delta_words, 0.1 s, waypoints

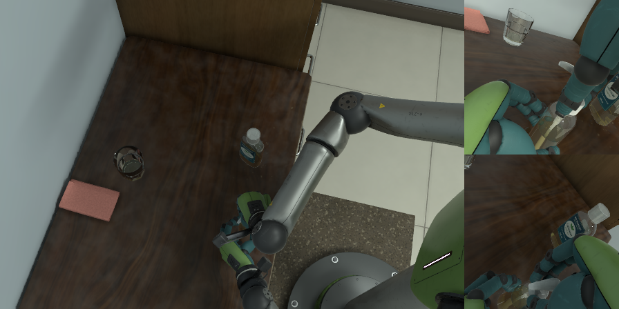R 59 1223 362, -2 100 0, -21 0 98, 13, tips 15 31 124, 23 58 125, 5 61 125, -10 41 58, -21 40 53. L 60 1289 359, 35 47 81, 92 0 -40, 28, tips 16 -24 124, 24 -67 126, 7 -68 125, -10 -43 56, -22 -42 51. Camera 1338, 2 92 40, 100 -2 0

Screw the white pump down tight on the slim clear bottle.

R away 1 cw 5 close 13t502523491i498489496m500488495r499503498l500501498 L down 2 near 1 ccw 1 close 14t501464486i497518494m499517493r500500501l500500500
